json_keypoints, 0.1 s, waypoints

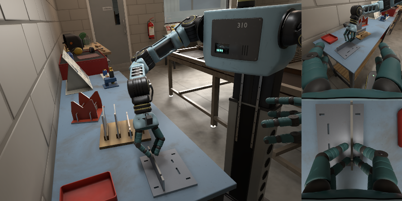R 514 -25 53, 15 39 -91, 93 -37 0, 9, tips 19 -14 130, 19 11 129, -19 11 130, -19 -10 130. L 366 266 234, 36 -90 -24, -93 -37 -2, 112, tips 19 66 131, 19 -66 131, -19 -66 131, -19 66 131. Base. Camera 821 435 477, -53 -75 -39, -79 60 -8
{"right": {"points": [495.2, -72.2, 161.4, 500.2, -19.9, 52.5, 527.1, -30.6, 52.5], "thumb": [19.1, -13.9, 129.8], "index": [18.6, 11.3, 129.3], "middle": [-18.6, 10.6, 130.1], "ring": [-18.6, -10.5, 130.1]}, "left": {"points": [322.4, 374.0, 263.1, 304.5, 241.8, 232.5, 426.9, 290.2, 234.9], "thumb": [18.6, 66.1, 131.0], "index": [18.6, -66.2, 131.0], "middle": [-18.6, -66.2, 131.0], "ring": [-18.6, 66.2, 131.0]}, "base": [0.0, 0.0, 0.000]}

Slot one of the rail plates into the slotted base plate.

{"right": {"points": [495.1, -72.4, 191.2, 494.8, -18.0, 82.4, 532.4, -32.8, 82.4], "thumb": [19.1, -18.2, 131.2], "index": [18.6, 19.0, 131.2], "middle": [-18.6, 16.7, 131.3], "ring": [-18.6, -16.2, 131.3]}, "left": {"points": [322.3, 373.6, 263.7, 304.3, 241.5, 233.0, 426.8, 289.9, 235.5]}, "base": [0.1, -0.1, 0.001]}
